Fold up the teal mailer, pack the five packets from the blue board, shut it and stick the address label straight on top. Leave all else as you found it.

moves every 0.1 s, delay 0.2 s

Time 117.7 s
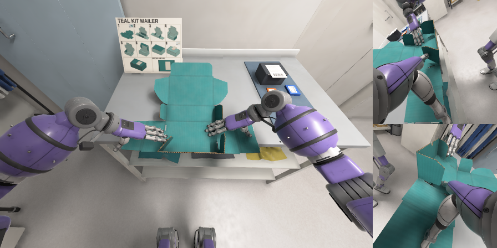C554 R549625324508600500401508508096t514470614i526641600m504655601r482645597e596580258 L453616307488599497405488471096t518531614i533353592m505346602r482356597e390570245 E500554

L482502490i496500500
L482503492i498502503
L490502495i499500500
L496501499
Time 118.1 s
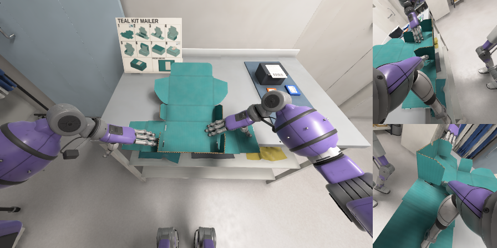C554 R549625324508600500401508508096t514470614i526641600m504655601r482645597e596580258 L445616302489599496406488469096t518531614i527355595m505346602r482356597e385563238 E500554

Li500499499
hold
L500500497500500500500
R502505499 L499498482502500495500e489483480
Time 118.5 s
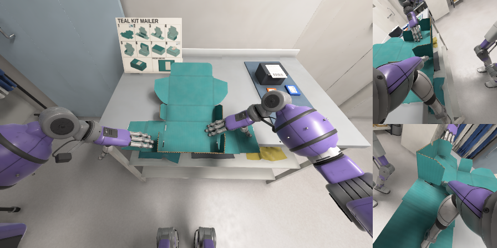C554 R549625324508600500401508508096t514470614i526641600m504655601r482645597e596580258 L443617301489599496406488469096t518531614i527355595m505346602r482356597e384562237 E500554

R502502499 L497495466503501491500e479459469
R502501500 L497494463503502490500e477437479
R502500501t490500499m501505493 L499494468503502491500e481418504
R503500502t488501498m502505493 L502496473502502492500e490416522
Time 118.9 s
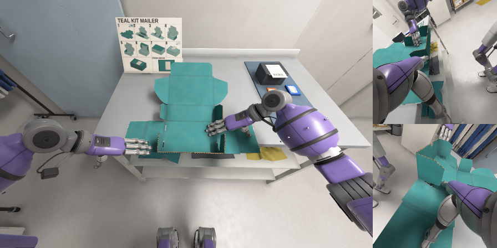C554 R549625324509600500401509508096t512472616i526640601m503653603r482645597e596580259 L443615289499600500405499470096t518531614i527355595m505346602r482356597e377546229 E500554

R502501504t494497497m502505493 L515500480501503494500
R501500506m501500499 L528503489501502496500e504546479
R500502504t504497499i500500499m500496504 L538506494500502498500e512584470
R500504503i500503496m499496505r501499500 L541506498500502499500
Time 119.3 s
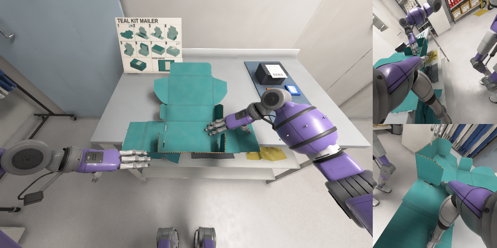C554 R549625326510599499401510508096t504471614i526641601m505657597r482645597e595579260 L451615280508600502404508474096t518531614i527355595m505346602r482356597e375536229 E500554

R500506502i500504495 L546505500501503499500
R501508501t501500500i499500499m498496506 L542506500501503499500
Ri499497503m496494508r500501499 L527503504500502499500
Rt499501500i500495505m495492510 L510501511500501499500
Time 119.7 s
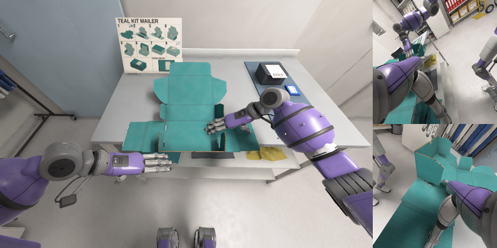C554 R549626327509600500401509507096t507470613i526643597m506657597r483645597e594580260 L467617280509600503403509478096t518531614i527355595m505346602r482356597e385565227 E500554

R500506500t496502501i500494507m494487514 L501501515
Rt493504500i501495506m493489511 L500501516
Rt492503500i501495506m492492508r500500501 L500500516
R502507500t492504500i501494506 L501500515
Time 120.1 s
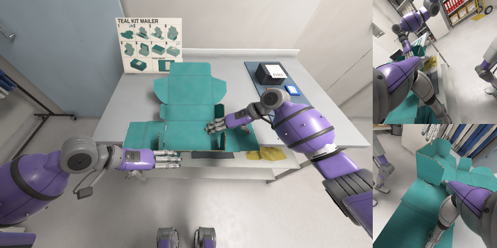C554 R549625327508600500401508507096t504471613i526640601m505655601r483645597e594580260 L470617285510599503403510479096t518531614i527355595m505346602r482355597e388570231 E500554

Rt497502501i502494506m493493507 L501500512r500501502
L500501509r499503504
hold
L500500502r497501502
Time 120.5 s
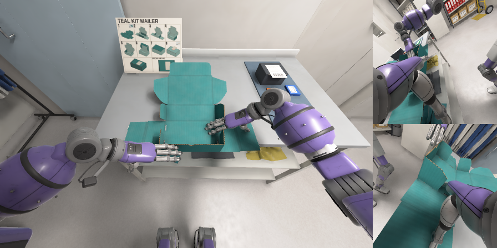C554 R549625327507600500401507507096t498472613i526639602m502654601r483645597e594580260 L470617290510599503403510479096t518531614i527355595m505346602r484357600e390573234 E500554

Lr496499499
Lr495496495
L500500499r494495493
L500500495
L500500491r496496493
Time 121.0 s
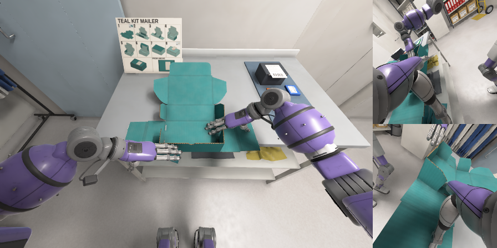C554 R549625327507600500401507507096t498472613i526639602m501654601r483645598e594580260 L470617290510599503403510479096t518531614i527355595m505346602r481355598e390572234 E500554

L500500488r500497494
L500501486r504501501
L500500486r504503505
L500500491
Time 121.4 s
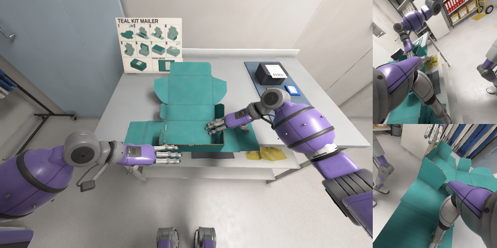C554 R549625327507600500401507507096t498472613i526639603m501654601r483645598e594580260 L470617286510599503403510478096t518531614i527355595m505346602r478351591e388570231 E500554

hold
hold
hold
L477499499499499500500
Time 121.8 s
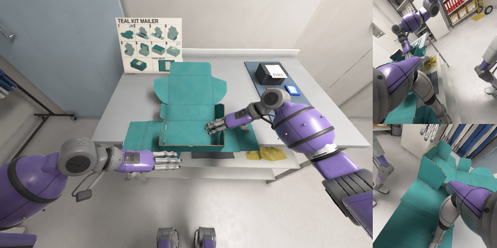C554 R549625327507600500401507507096t498472613i526639603m501654601r483645598e594580260 L470617283510599503403510478096t518531614i527355595m505346602r482355597e387569229 E500554

L456497498499498500500r501500501
L452497498500498500500
L459497498500498500500
L464497499r500500499
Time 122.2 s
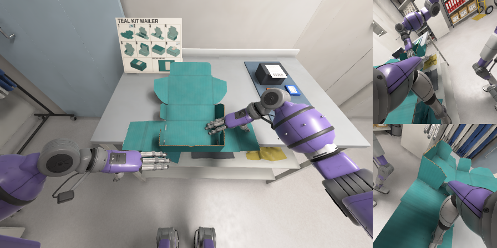C554 R549625327507600500401507507096t498473613i526639603m501654602r483645598e595580260 L454616281510599503404511476096t518531614i527355595m505346602r482354597e379551226 E500554

L469497500e492424533
Re499500502 L469499501500499500500r500498497e500439527
L468499502500498501500r499496495
L465500503
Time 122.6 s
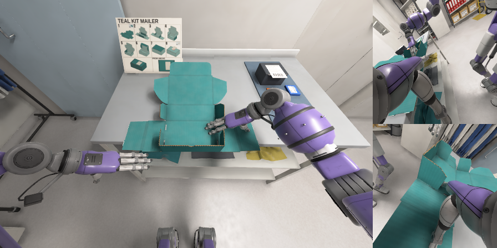C554 R549625327507600500401507507096t498472613i526639603m501654602r483645598e594580260 L442615281510599503404511475096t518531614i527355595m505346602r483357600e375522236 E500554

L457504507500502500500
L451507512500505500500r500500499
L448508514499506500500r500501501
L451512514499506500500
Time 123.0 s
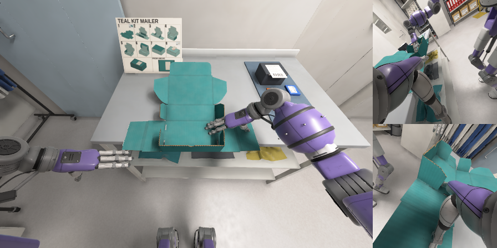C554 R549625327507600500401507507096t498473613i526639603m501654602r483645598e595580260 L421617285510599503403511478096t518531614i527355595m505346602r482354596e375519233 E500554

L459517514500506498500r500497497
L472527513500506496500
L489540514501507493500r500498497
L503549515501508491500r500502502
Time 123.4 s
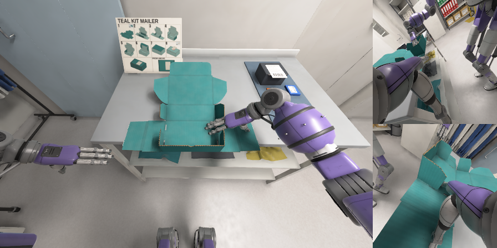C554 R549625327507600500401507507096t498473613i526639603m501654602r483645598e595580260 L406623290514599502402515486096t518531614i527355595m505346602r482353595e375534232 E500554

L512548516500508492500
L523537519500506494500
L536518524
L540500525500501500500
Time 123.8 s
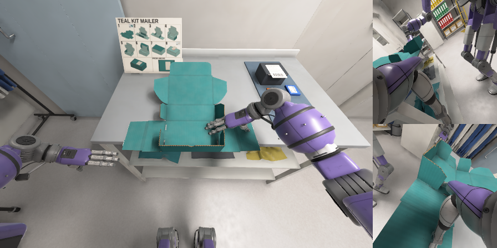C554 R549625327507600500401507507096t498473613i527639603m501654602r483645598e595580260 L413643297528596501404528497096t518531614i527355595m505346602r482355597e385563239 E500554

L529481521
L517472516500500502500
L506471512500500503500
L500473511500499504500m499500499
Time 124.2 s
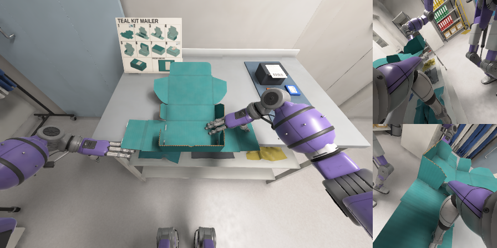C554 R549625327507600500401507507096t498473613i527639603m501654602r483645598e595580260 L423636305526596501404526497096t518531614i527355595m505346602r482355597e387565243 E500554

L498475513500497504500m499497496
L497476515500495505500m499496494
L498475516500494505500m499497495
L499475515500494504500
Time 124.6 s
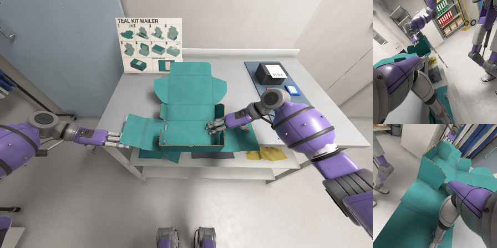C554 R549625327507600500401507507096t498473613i527639603m501654602r483645598e595580260 L423625310520598501402520494096t518531614i527355595m504345600r482355597e384559243 E500554

L502477514499495501500m499501500
L507479513500496498500m500502503
L515482511501496494500m500505507
L515487507501497493500m501505507
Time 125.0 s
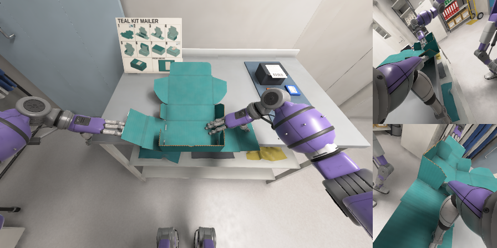C554 R549625327507600500401507507096t498473613i527639603m500654602r483645598e595580260 L423615316517599502402517486096t518531614i527355595m504347601r482355597e383556245 E500554

L510494504i500499498m501504506
L503499501500500498500i500496494m500498499
Lm500496496
Lm500496495
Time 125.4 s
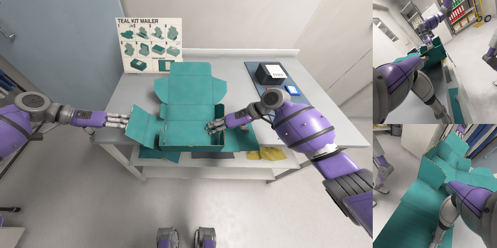C554 R549625327507600500401507507096t498473613i527639603m500654602r483645598e595580260 L428612318523597504404523484096t518531614i527356597m505350607r482355597e383557245 E500554

Li500495493m500496495
L501499501m500495493
L509495504501500497500i501496493
L518491507501500494500i501496493
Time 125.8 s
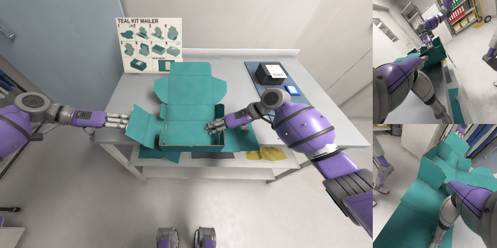C554 R549625327507600500401507507096t498473613i527639603m500654602r483645598e595580260 L428612318523597504404524484096t518531614i527353592m505347603r482355597e383557245 E500554

L524490506501499494500i501496493m500497496
L526490504501498495500i501498497m499495493e501502502
L526491502500498496500i500502502e501500501
L526492502500498497500i499504506m499495493e501501502
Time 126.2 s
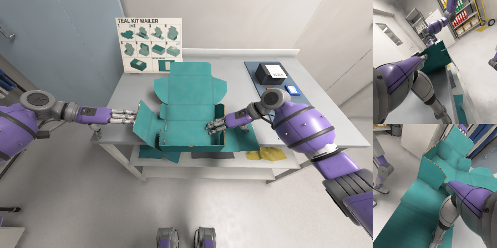C554 R549625327507600500401507507096t498473613i527639603m500654602r483645598e595580260 L438607320531595506407532483096t518531614i528350588m504345601r482355597e384558246 E500554

L524491502500498501500i499506507m499495493
L521490501499499505500i499504506m500495493
Rt498499499i499505494m507500501r499501498 L519487501499500508500m500495493
Rt497500499m511499501 L518488501498500509500i500501501m501496494
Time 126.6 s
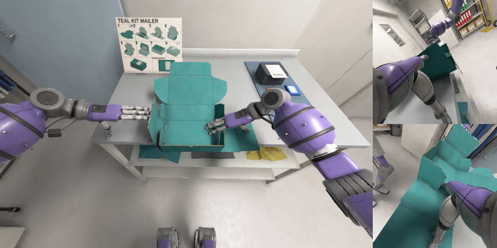C554 R549625327507600500401507507096t498473613i527639603m500654602r483645598e595580260 L448603320528596506406528481096t518531614i527356596m503341594r482355597e384558248 E500554

Rt497501499i498505493m513498501r499500500 L519489500498499510500m502498496
Ri497505494m512499500r500499501 L520492498497498511500i500498497m502500499
Rt497502501i498505494m508496504 L521494497497498512500i501496494m502506508
Rt494503499i499505493m500492509 L522496497497497513500m502512515
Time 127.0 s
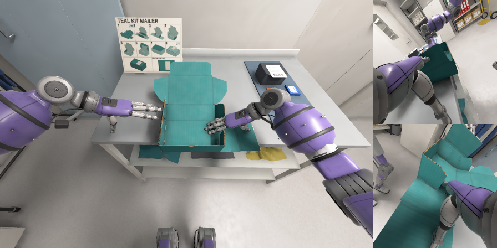C554 R549626327509600500401508508096t495472612i525643598m510657597r482646597e595580260 L454599319515599503403515478096t518531614i526359600m505339591r482355597e386556253 E500554

Rt488502497i502495506m490495507 L523499496497497513500m501512515
Rt486504496i502495507m486491511 L521502497497497513500i500497496m500512513
Rt488505497m486488513r501499502 L519508497497496512500m499510510
Rt495503499i502498502m487486514 L516513498497496510500m499506507
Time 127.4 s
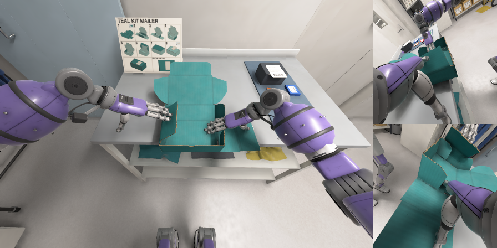C554 R549626327508600500401508508096t484476610i525643598m507657598r482645597e595580260 L463598318496600499404496474096t518531614i527356597m505349604r482355597e391558262 E500554

Rt502498500i503497503m487485514r501499500 L510515498497497508500m498503504
Rt505496501i503496504m489485514r500501499 L504514500498499508500m499498499
Ri502494505m494485514r499503496 L502509501496500511500m499491490
Ri501494506m500486514r499505494 L503503501494501516500m500491488
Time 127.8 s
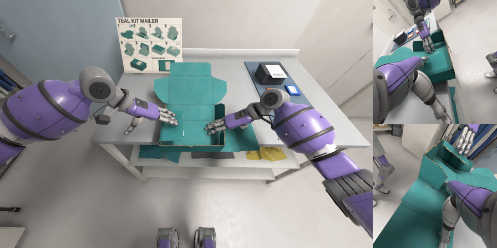C554 R549626327507600500400507506096t482477610i527641600m499654601r483644600e595580260 L467603317484599495406484470096t518531614i527356596m504351607r482355597e396561268 E500554

Rt501495498i499494506m505487513 L503501502493500519500m501495493
Rt501494497i497494506m510487513r500501498 L502501503493500520500m502497494
Rt501493496i495495504m512488511r500498502 L501503503493500520500m503503504r500503503
Rt502493496i493496503m513489510r500497503 L500505503493500520500i500497496m502509511r500506507
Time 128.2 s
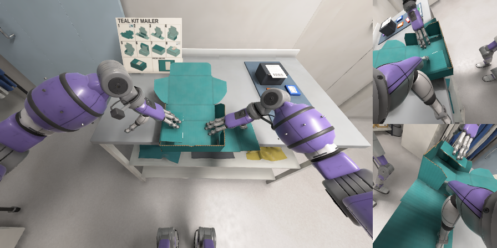C554 R549625327507600501400507507096t485478611i528638603m503653602r482647595e595580260 L468602318461591488413459472096t518531614i527355596m505340592r483352593e404560278 E500554

Rt500497498i492497502m512490508 L499506501494500515500i501495493m501511514r499510512
Rt499500500i493499501m509491508 Li501496494m499510511r499509510
Ri496500500m504491508 L499501500i500501501m498504505r499509509
Rt499501500i500499501m497492509 Li499504505m496501502r499507506
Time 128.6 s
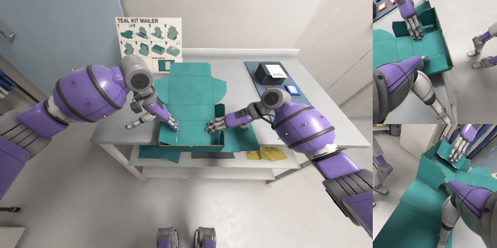C554 R549625327507600500401507508096t485475610i521639602m510653602r482645597e594580260 L467602318448584484420446474096t518531614i528351590m506349605r482357600e410559283 E500554

Ri505499501m492491509 Li499505506m496500501r500504504
Ri509498502m488491510 Lm496497497r501501501
Ri512496504m486490510 Lm497496495r502499499
Ri512495505m486490510 Lm499495493r503498497
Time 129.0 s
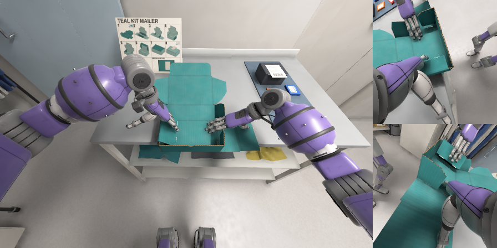C554 R549625327507600500401507508096t484475609i525640601m506654601r482645597e594580260 L468602318448584484420446474096t518531614i527356596m503348604r481357599e411559284 E500554

Ri507495505m487489510 Lm502495493r504498497
Ri500496504m493490509 Lm503500499
Ri492497503m499494506 Lm502503503r502501502
Ri488504496m505496504 L500501500499500501500m501504505r499505507
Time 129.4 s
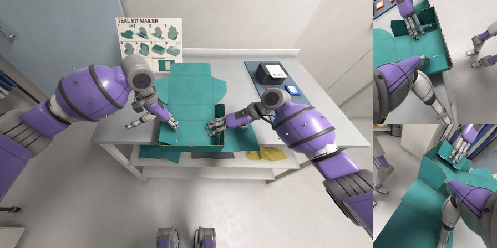C554 R549625327506600500400506507096t484475609i533638603m498653602r482645597e595580260 L467603318447583484421445474096t518531614i527357596m503343597r485353594e411559284 E500554

Ri488506493m511496503 Lm501505506r497505507
Ri488506493m514496503 Lm501506508r495507508
Ri492505493m514494506 Lm501505507r494507508
Ri499505493m513491509 Lm501505506r494505505
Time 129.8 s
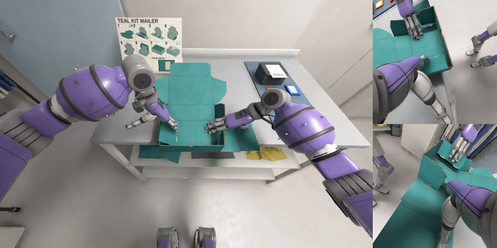C554 R549626327507600500401507508096t484475609i519643597m506656598r482645597e594580260 L467603318447583484421445475096t518531614i527357596m504348604r483356599e411559284 E500554

Ri506501498m508494507 Lm501502502r494500499
Ri507498503m504495507r501500501 Lm500497496r497496494
Rm498495507 Lm500495493r500495493
Ri505499501m492493509r501499502 Lm498495493r506495493
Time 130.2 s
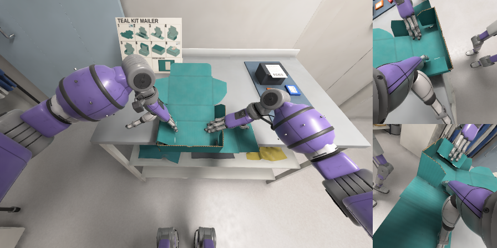C554 R549626327508600500401508509096t484475609i523644597m511657597r482645597e594580260 L467603318447583484421445475096t518531614i527357596m505349605r478356598e411559284 E500554

Ri506499501m487488513r500498502 Lm497495492r509498497
Ri507500499m486486514r499502497 L499499500501500497500m497498496r504501502
Ri505503496m487486513r499504493 L499498500502500493500m497501501r500503505
Ri501505493m487486512r499502496 L498497500503500488500m499505507r496505507
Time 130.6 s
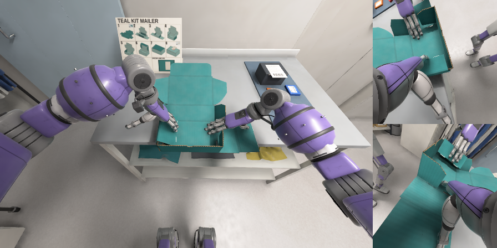C554 R549626327507600500401507507096t484475609i529642599m505656600r483645598e594580260 L467602318448584484420446475096t518531614i527357596m503343595r485352592e410559283 E500554

Ri497505494m493486512r500499501 L497497499504500484500m501505507r495508509
Ri495499501m499486513r500498504 L494495500505501483500m503505507r495509509
Ri496497504m506489512 L490493501505502484500m505505507r497505505
Ri498494507m512491510 L487491502504502485500m505505507r500500499e475492476
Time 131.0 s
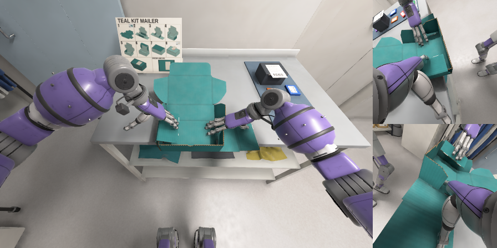C554 R549626327507600501400507507096t484475609i528645595m497653601r482646595e595580260 L466601317467594490410466472096t518531614i527357597m503347602r480359602e402560275 E500554

Rm514492509 L485489502504503486500m504503503r503495495
Rm514491510r500500499 L482488502503503489500m501499498r503495494
Ri499497503m513490510r500501499 L480487502502502492500m498494493r502496496
Ri498497503m511488511r500499500 L477485501501502494500m497495494r501498498
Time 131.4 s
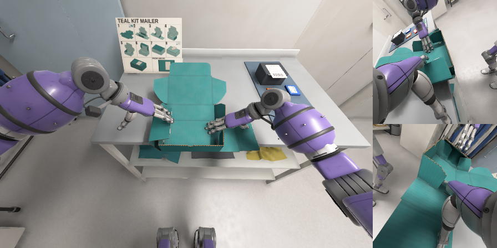C554 R549626327507600500401507509096t484475609i527641600m506655601r482645597e595580260 L461597318486599497404486475096t518531614i527357597m508351607r481357599e392556265 E500554

Ri497497503m506494506r500499501 L472482500501502494500m497498497
Rm501496504 L466479497501501493500
Ri497497502m496496504 L462476494501500494500m499500500
Rm492496505 L473482495501499496500
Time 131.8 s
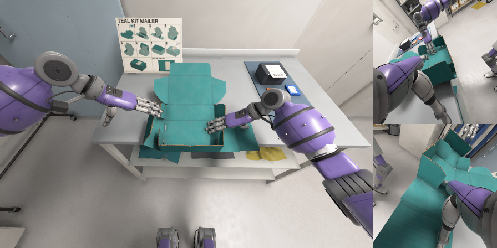C554 R549626327507600500401507509096t484475609i526640601m509655600r482645598e595580260 L449589318496600499403496477096t518531614i527357597m505347602r482355597e385550257 E500554

Ri499495504m491493506
Ri501494505m491491508
Ri504494507m492491509
Ri507494506m494490510
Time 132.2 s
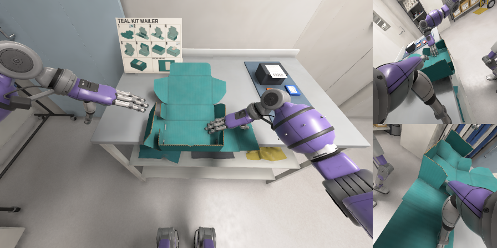C554 R549626327507600500401507508096t484475609i523640600m503655600r482645598e594580260 L443584317500600500403500476096t518531614i527357597m504347602r482355597e381546252 E500554

Ri509494506m497493508 Lt499499501i500504505m500502502r500501501
Ri510494506m500494508 Lt499493504i499513514m501511511r501517513
Rm503495507 Lt498487507i498527523m501528519r504568521
Ri505495505m504494507 Lt498485507i498528520m502533518r507598489
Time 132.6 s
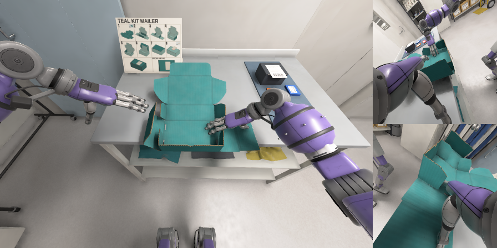C554 R549626327507600500401507508096t484475609i530639602m503654601r482645598e594580260 L443584317500600500403500476096t517527617i526364606m505354609r483366607e381546252 E500554

Ri500495504m504495506 Lt499488505m501532512r507581455
Ri495500500m504499501 Li499513506m501520505
Ri491506493m503502497 Lt500497501m500511502
Ri488506493m502505493 Lr500501493
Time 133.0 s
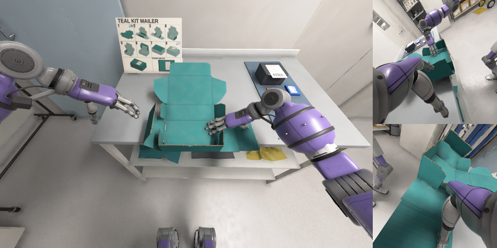C554 R549625327507600500401507508096t484475609i530638603m505654601r482645598e595580260 L443584317500600500403500476096t515514623i524389622m506389625r490460575e381546252 E500554

Ri488505493m502505493 Lr500499496
Ri492505493m501505493
Rt499502501i501504494m499504494r501499501 L499500500
Rt497502500i511504494m498502497
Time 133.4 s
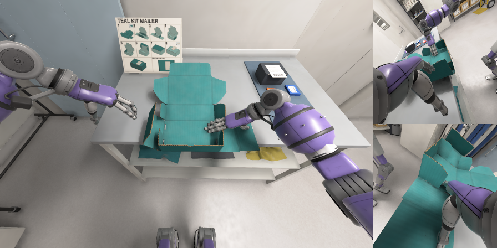C554 R549626327509600500401509508096t484475609i517644595m506660593r482646597e594580260 L443584317500600500403500476096t515512623i524394624m506393625r490460567e381546252 E500554

Rt496503499i513501499m499496505r503497503
Rt496503499i507498503m499493509r503496505
Ri501496505m500493510r503495506
Rt502498501i498495506m500489513r503494507
